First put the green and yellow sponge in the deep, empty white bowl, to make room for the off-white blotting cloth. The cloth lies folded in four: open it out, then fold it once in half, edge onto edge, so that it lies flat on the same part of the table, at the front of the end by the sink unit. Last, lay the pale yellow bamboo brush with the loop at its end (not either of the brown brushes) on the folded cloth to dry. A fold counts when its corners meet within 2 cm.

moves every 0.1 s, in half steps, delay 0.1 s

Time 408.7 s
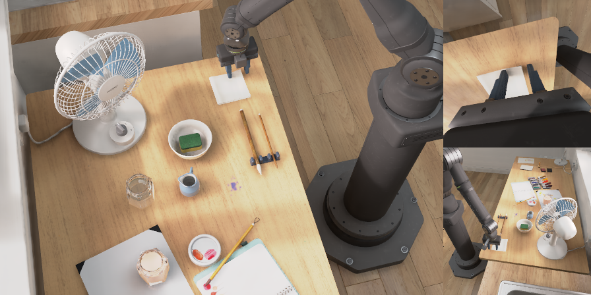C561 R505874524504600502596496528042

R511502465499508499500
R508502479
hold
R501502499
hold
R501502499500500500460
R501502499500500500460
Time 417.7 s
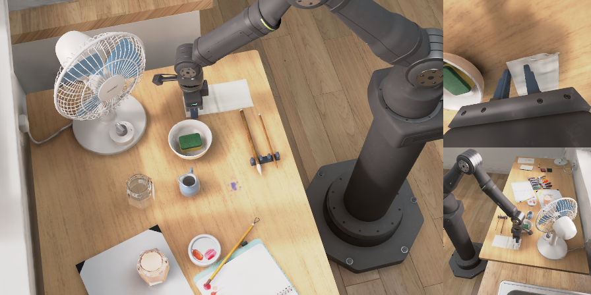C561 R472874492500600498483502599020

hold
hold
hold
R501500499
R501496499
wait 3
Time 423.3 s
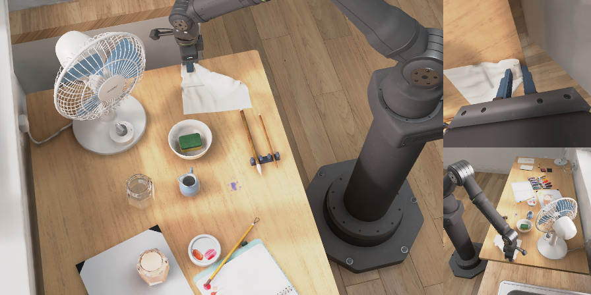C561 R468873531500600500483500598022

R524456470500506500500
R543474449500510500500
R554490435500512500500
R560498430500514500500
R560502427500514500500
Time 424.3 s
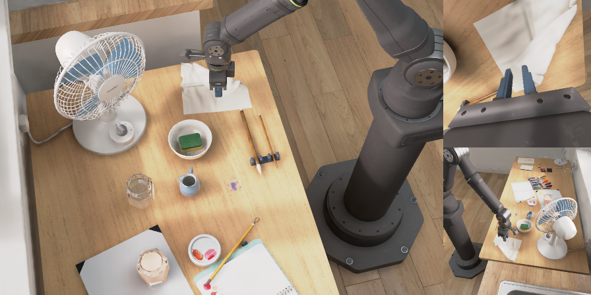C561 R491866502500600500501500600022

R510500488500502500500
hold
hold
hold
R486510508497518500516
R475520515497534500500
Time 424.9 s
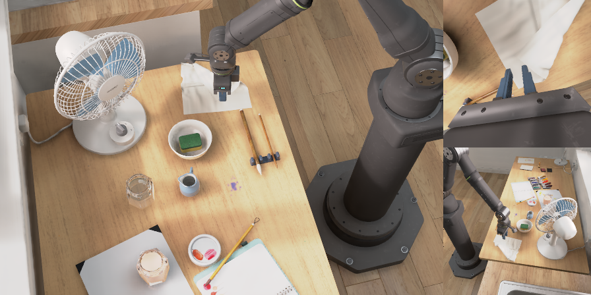C561 R493866500500600500503500600022

R477526516497530500500
R487526510499518501500
R493528504
R499526501
R500516500500500500500
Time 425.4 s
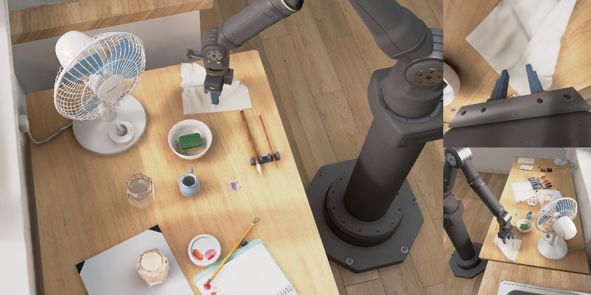C561 R489872503500600498523502597038

hold
hold
R500502500
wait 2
R500502500500500500490
R500502500500500500490
R500502500500500500490
hold
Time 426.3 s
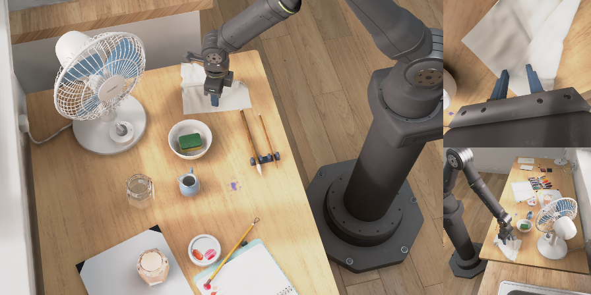C561 R489874503500600499523501597038

hold
R500502500500500500490
hold
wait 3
R500498500
R500496500
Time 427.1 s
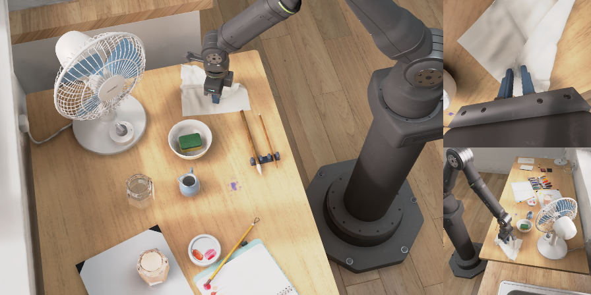C561 R489874503500600499523501597018

hold
hold
hold
R500500500500500500482
hold
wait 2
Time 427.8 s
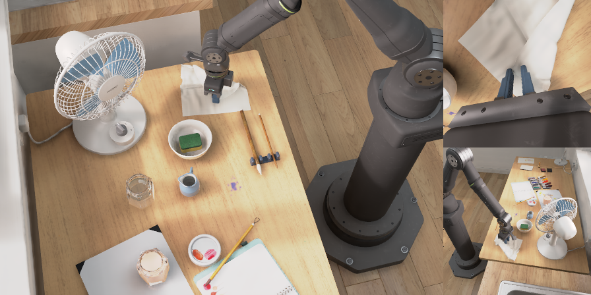C561 R489874503500600499523501597017

hold
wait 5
R505476511501504499500
R512452524503510500500
R519440543503516500500
R525442559501522499500
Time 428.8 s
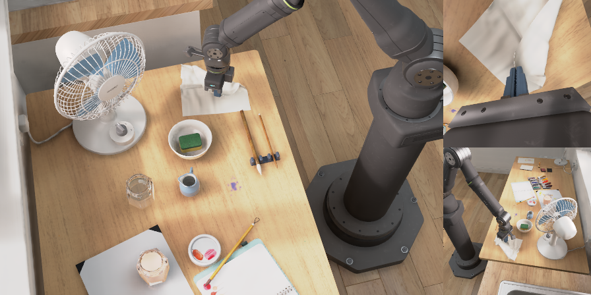C561 R490869505500600500526501597002

R532458572499526499500
R536476579500530500500
R537502583500532500500
R536524579501530499500
R529546569501524499500
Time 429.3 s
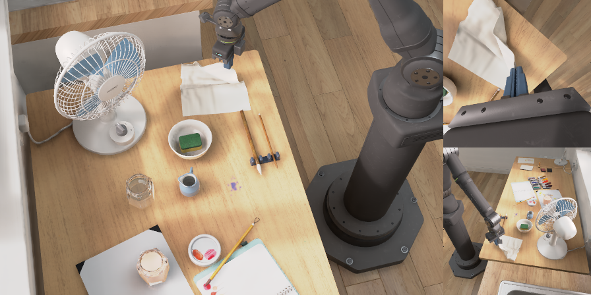C561 R498860524500600500548501588002

R524556554501520499500
R516552537500514500500
R511542523501508501500
R504522510501504501500
hold
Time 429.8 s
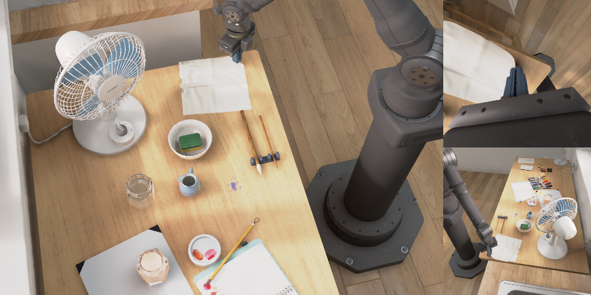C561 R504873537500600500561500579002

hold
hold
R501500499500500500520
hold
R500500500
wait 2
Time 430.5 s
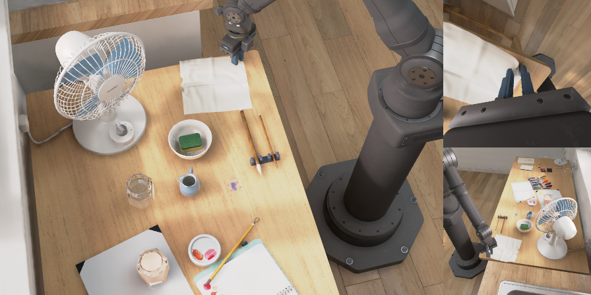C561 R504874537500600500562500578022

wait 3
R510500513
R522500526
R526500533
R523494530
R511474517
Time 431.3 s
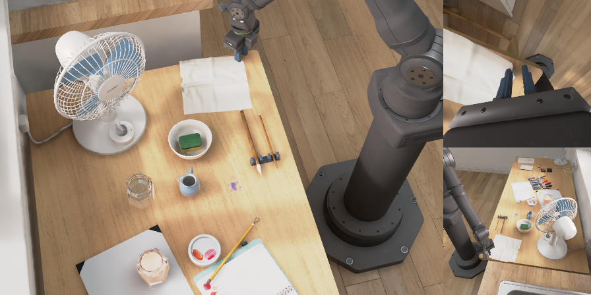C561 R507874541500600500562500578022

R498454504500494500500
R489462497500472500500
R486482494500448500500
R483496491500434497500
R480498491501434499500
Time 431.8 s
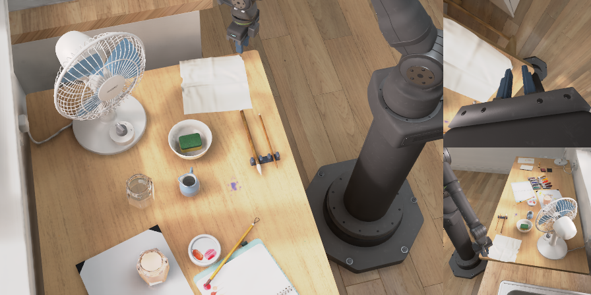C561 R507866543500600500545500589022

R479500489500436500500
R482500490500444500500
R485500492500456500500
R490498495500472500500
R496500498500486500500
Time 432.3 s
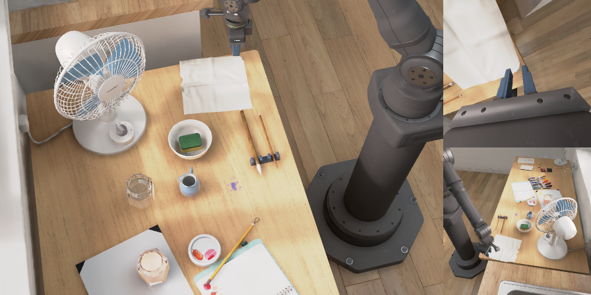C561 R502866540500600500494500600022

hold
hold
hold
R494514500500500500510
R492528500
R493532498
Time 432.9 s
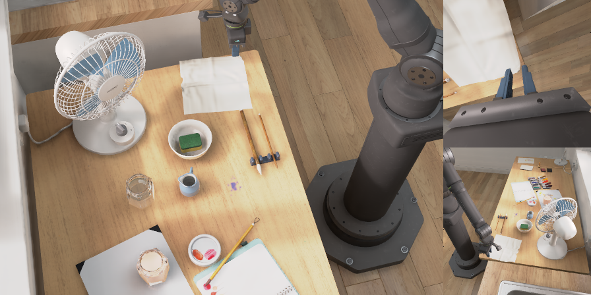C561 R502867540500600500488500599022

R499526499
R499524499
R500522500
R500514500
hold
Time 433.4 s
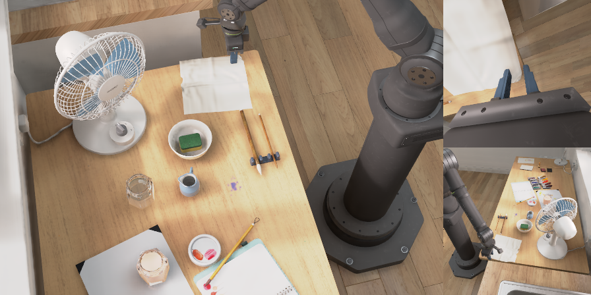C561 R501874540500600500488500599032

R500502500
hold
hold
hold
R500502500500500500468
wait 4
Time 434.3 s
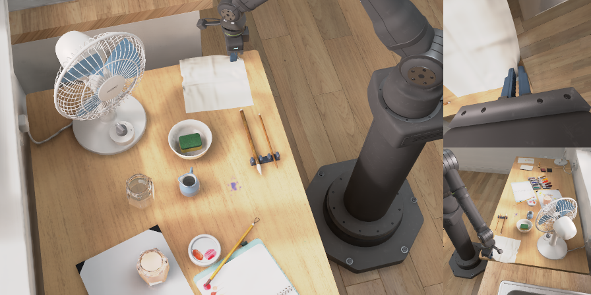C561 R500875540500600500488500599002

hold
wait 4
R502482490
R505462479
R507446463
R510444452
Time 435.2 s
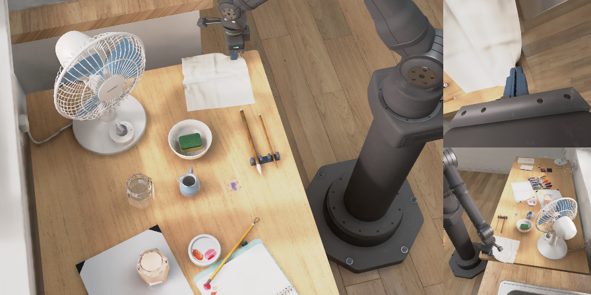C561 R501868536500600500488500599002

R512452440
R512464431
R512480423
R515498423
R514516424
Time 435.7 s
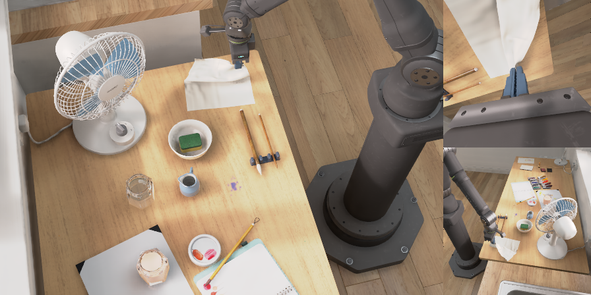C561 R504860520500600501488499599002

R514530427
R510544441
R510552452
R507546469
R505534479
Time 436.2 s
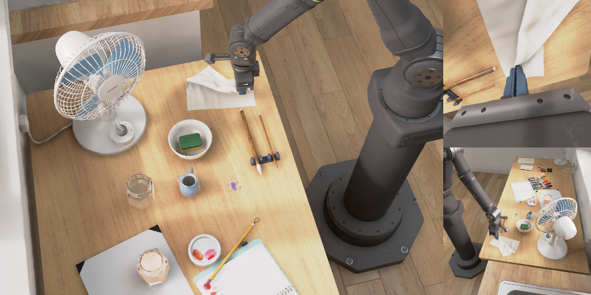C561 R507870504501600500488500599002

hold
R500504497
hold
hold
R507502496
R513504490
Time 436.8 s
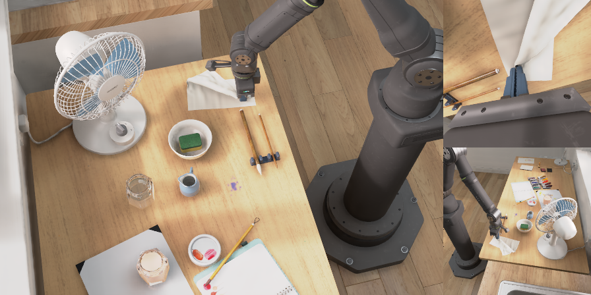C561 R508873502500600500488500599002

hold
hold
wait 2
R501500499500500500520
hold
hold
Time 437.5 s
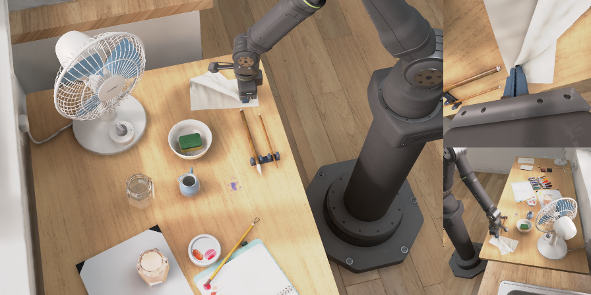C561 R509874501500600500488500599002

hold
hold
hold
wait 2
R500478500
R497458506500502500500
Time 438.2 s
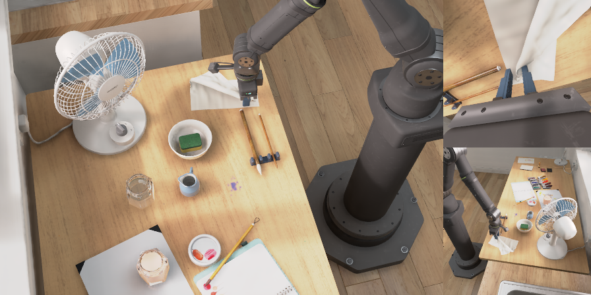C561 R509873501500600500488500599022

R481456523500506500500
R462470544500508500500
R450486561500512500500
R444500566500514500500
R440508570500514500500
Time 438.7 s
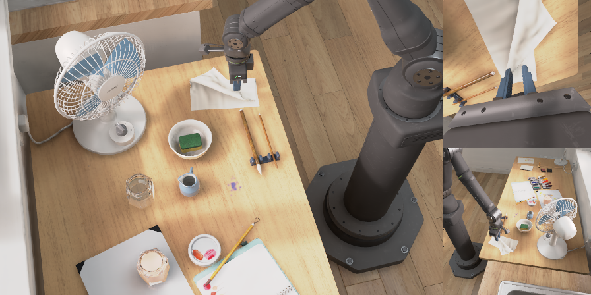C561 R501865511500600500495500600022

R444508566500512500500
R449508562500512500500
R456506552501510501500
R466504540501508501500
R481502523
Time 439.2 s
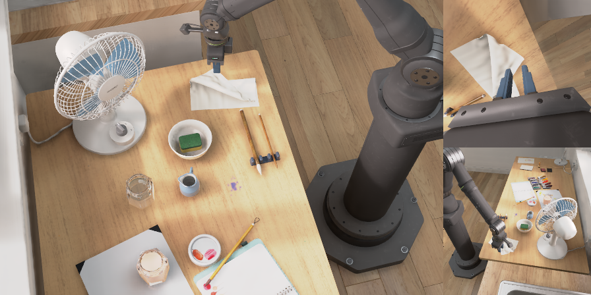C561 R488867527500600500506500600022

R490500512500502500500
hold
hold
hold
R501512499500500500508
R501524499
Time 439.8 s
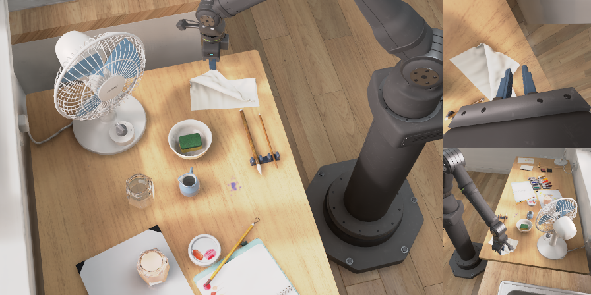C561 R486867529500600500507500600022

R500528500
R500524500
R500520500
R500518500
R500512500
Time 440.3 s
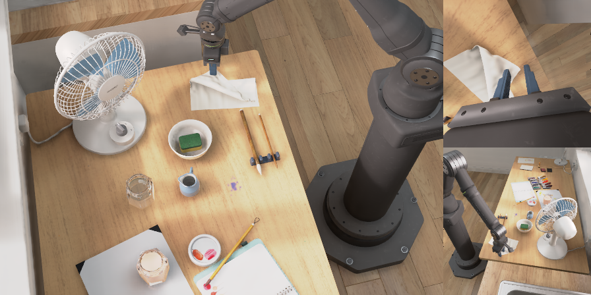C561 R486873529500600500507500600030

R500504500
hold
hold
R500502500500500500470
hold
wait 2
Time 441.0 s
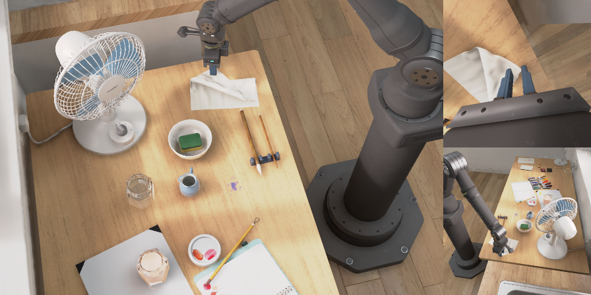C561 R486875529500600500507500600009

hold
hold
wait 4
R496478490500506500500
R491454478500514500500
R486438461500522500500
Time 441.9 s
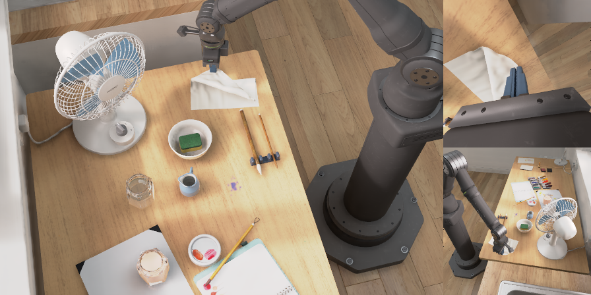C561 R485871527500600500510500599002

R482440449500528500500
R475452433500538500500
R468472423500544500500
R468502420500546500500
R470522421500546500500
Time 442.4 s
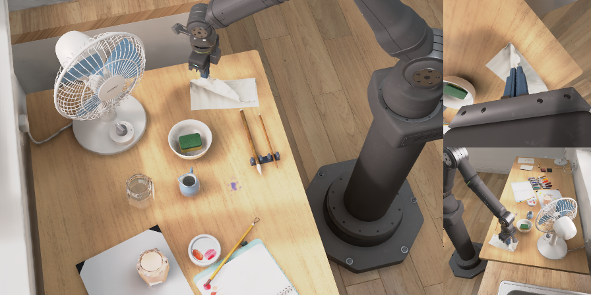C561 R479860511500600500541500591002

R475546436500538500500
R479556448499530501500
R487554466499520501500
R492538480500512500500
R496522493500506500500
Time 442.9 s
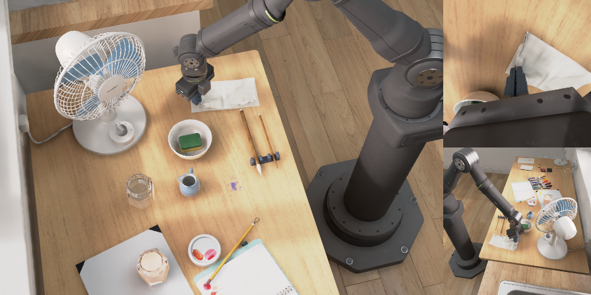C561 R474872497500600500564500577002

hold
hold
R501500499
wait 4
R500500500500500500519
hold
hold
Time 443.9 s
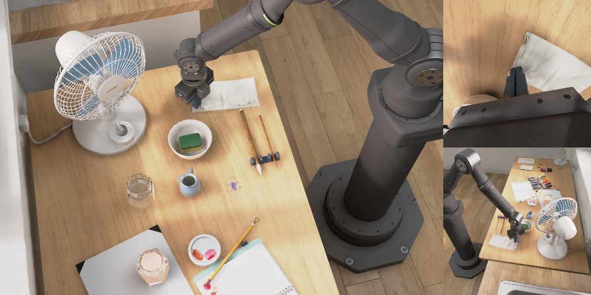C561 R474874497500600500566500575002

hold
hold
hold
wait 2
R492500488
R482500475
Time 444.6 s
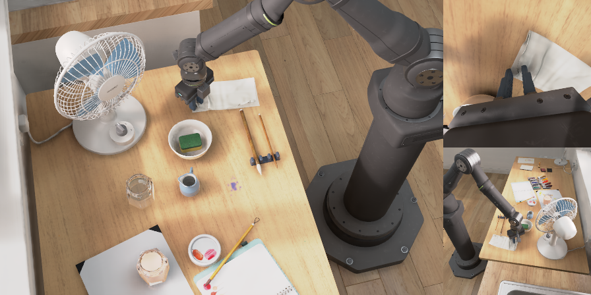C561 R474874497500600500566500575021

R478500468
R480496470
R485480478
R498464489500496500500
R532460505500480500500
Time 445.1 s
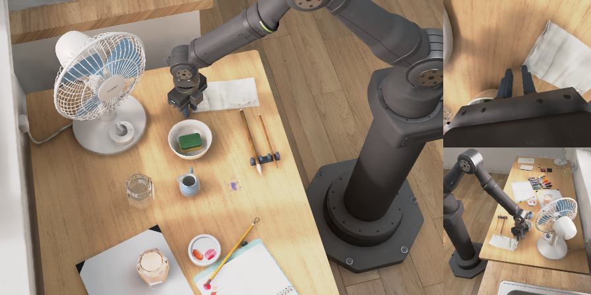C561 R469871490500600500566500576021

R570472519500462500500
R595484528499448501500
R607494532500442500500
R609498532500442500500
R609500532500442497500
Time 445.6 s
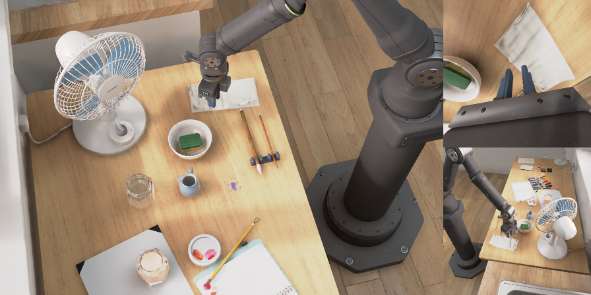C561 R490866496499600500531500595021

R594500527500448497500
R583500524501454499500
R560500517500466500500
R539500513500478500500
R517500506
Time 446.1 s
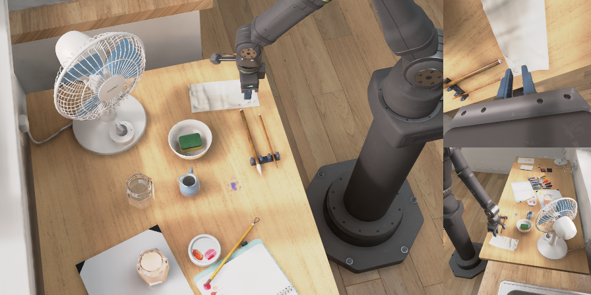C561 R512866502499600500489500599021

hold
R500500500
hold
R500502500500496500479
R497504500500480500500
R494508503500462500500
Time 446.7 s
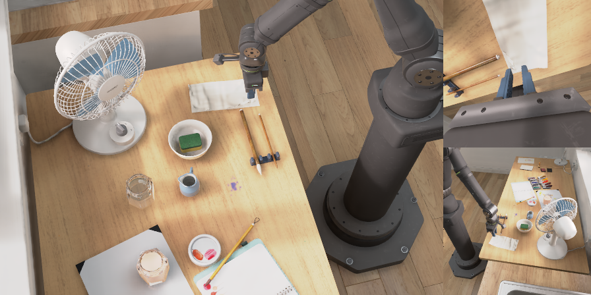C561 R513866502500600500486500599021

R491512503500442500500
R490514504500428500500
R491514503500424500500
R491514503500432500500
R496518501501448499500
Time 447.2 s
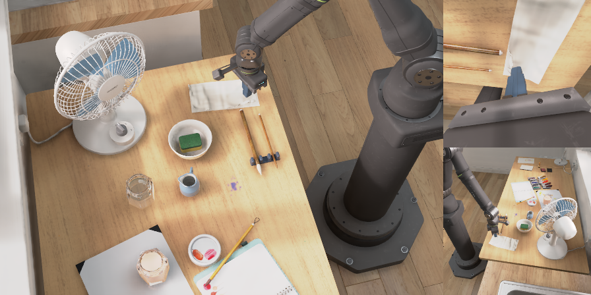C561 R511869503500600500435500576000

R499520499500470500500
R507520493500486500500
R514516489
R519508485
R520502484
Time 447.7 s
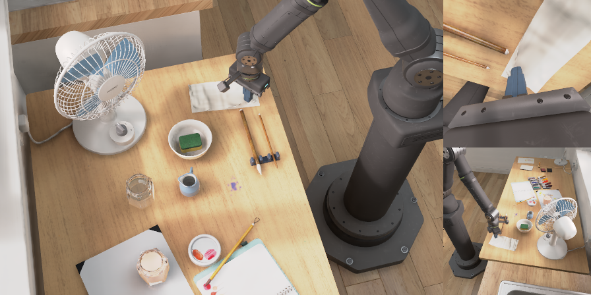C561 R512874501500600500421500561000

R522500482
R522500482
R523500484
R522498485
R517488486
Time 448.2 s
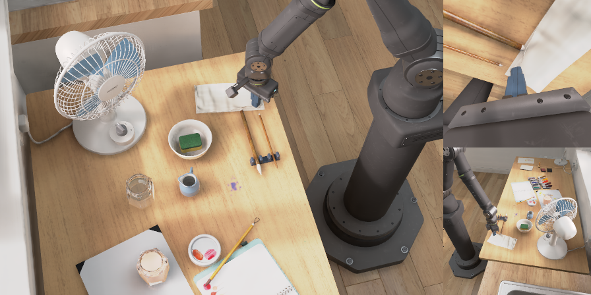C561 R518874497500600500421500561000

R510474490
R506466495
R501464499
R500476500
hold
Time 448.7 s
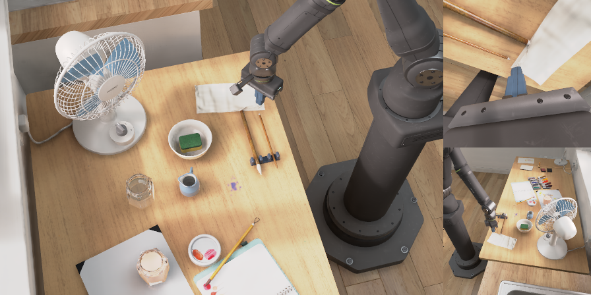C561 R520867495500600500421500561000

hold
R500500500500500500526
hold
hold
hold
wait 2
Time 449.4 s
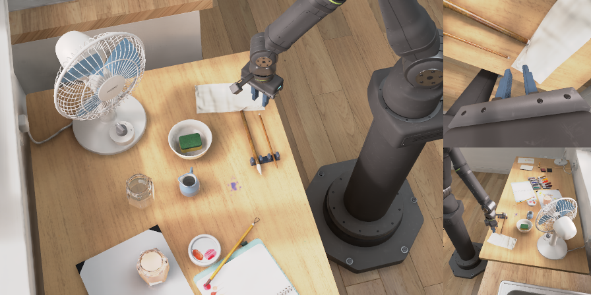C561 R520866495500600500421500561026

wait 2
R484506507500490500500
R467514515499480499500
R453518520499472499500
R450518520499470499500
R461520514499476499500
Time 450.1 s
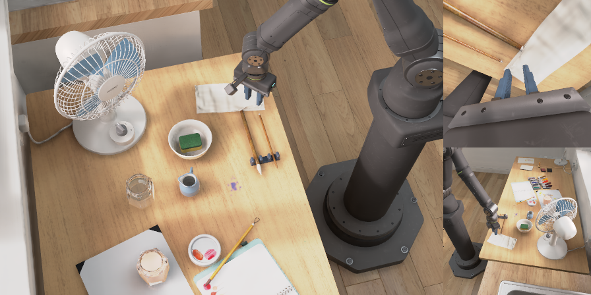C561 R514869498501600499414501551026

R477522511500484500500
R489522505
R496520501
R500512500500500500500
hold
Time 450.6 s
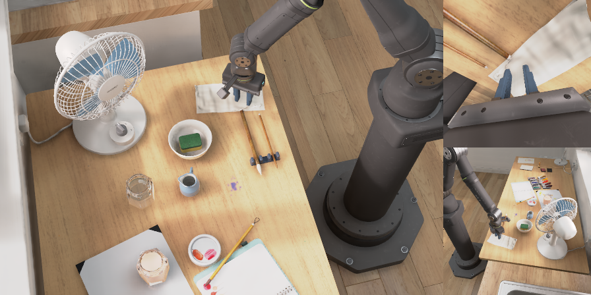C561 R508874500501600499408502540026

hold
hold
R510502496500500500540
R517502492500500500540
R523500489500500500540
R524500491500500500540
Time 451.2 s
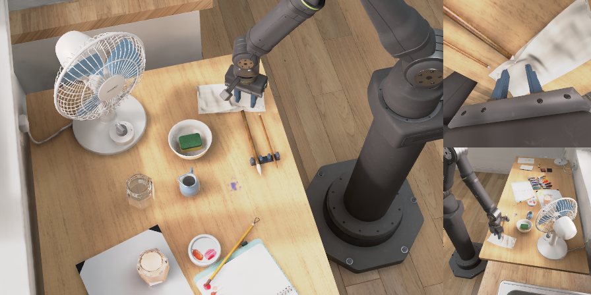C561 R510874499501600499408501539047

R520502492500500500524
R517502492
R511500495
hold
hold
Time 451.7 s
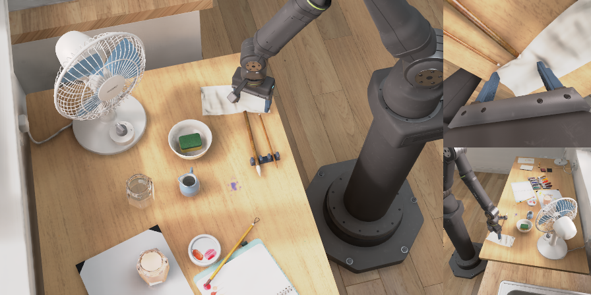C561 R514874497501600499408501539082

R487502510
R474502519
R467500523
R467500523
R467502523
R468498522
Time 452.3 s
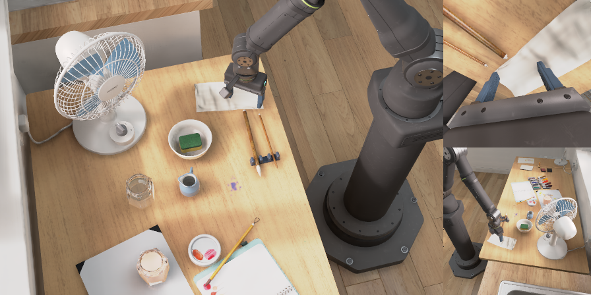C561 R508874501501600499408501539082

R477484516
R487470510
R496464504
R499470501
R500482500
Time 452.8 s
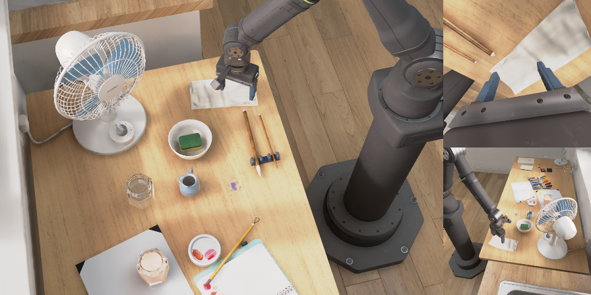C561 R504869505501600499408501539082

R499494499
hold
R500500500
R500498497500502500460
R499488479500510500460
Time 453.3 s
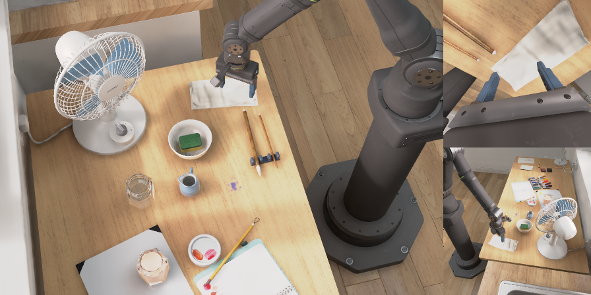C561 R503867505501600499408501540082

R500478459501518501460
R501474455501520501500
R501480463501516501460
R501490480500508500481
hold
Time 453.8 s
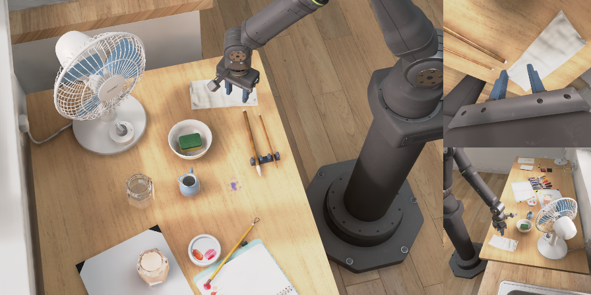C561 R503862496500600501414500552042

R500500500
hold
hold
hold
R503500480500504500500
R508500459500506500500
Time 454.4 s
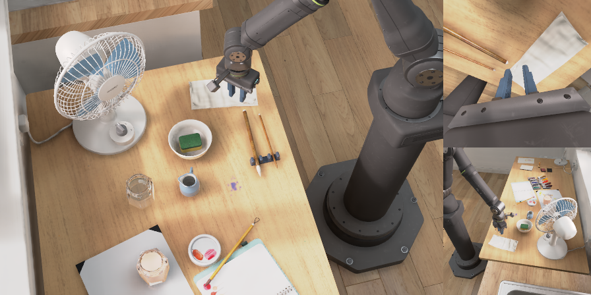C561 R504862494500600500415500553025

R515500437500508500500
R516502427500510500500
R515502425500510500500
R513502435500508500500
R510500449499506501500
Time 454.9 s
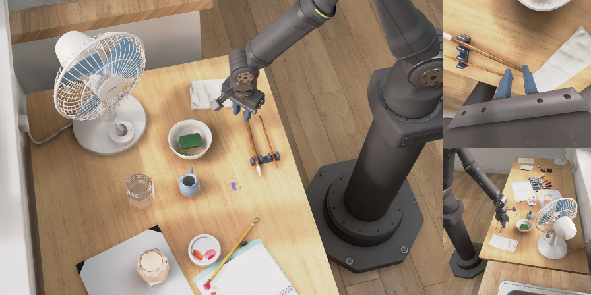C561 R507862479500600501419500559025

R507500469
R503500486
hold
R500500497
hold
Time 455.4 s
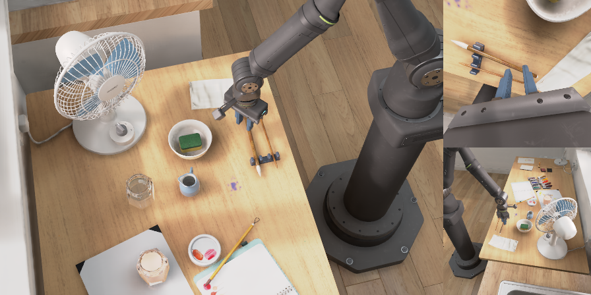C561 R508862473500600500420500560025

R500500503
R502504520500498500500
R504508540499496499500
R507510560500492497500
R509512574500490497500
